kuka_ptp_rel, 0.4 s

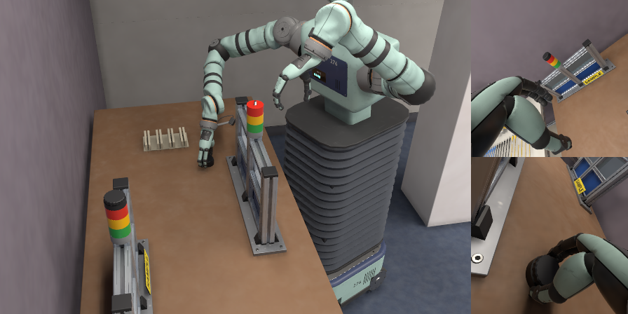R joints 42 63 -59 110 55 -48 44, 467 -200 12, 0 0 -100, 82 57 0, 43, tips 12 12 104, 18 67 105, 3 68 105. L joints 109 76 -53 77 125 -116 57, 557 330 533, 1 6 -100, -99 14 0, 59, tips 10 -4 104, 18 -76 105, 4 -75 105. Torso joints 219. Base. Camera 1294 1134 1142, -47 -66 -58, -81 58 0

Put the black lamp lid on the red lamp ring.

R: PTP_REL {A1 0.71, A2 0.97, A3 0.35, A4 1.23, A5 1.19, A6 -0.92, A7 0.54}
R: GRIP(27.6)
R: SET_thumb({thumb_x 0.7, thumb_y 6.7, thumb_z -2.2})
R: SET_index({index_x -0.8, index_y -6.5, index_z -1.9})
R: SET_middle({middle_x 0.0, middle_y -5.3, middle_z -1.4})
L: PTP_REL {A1 0.00, A2 0.04, A3 0.01, A4 0.05, A5 0.02, A6 -0.01, A7 0.02}
L: GRIP(59.0)
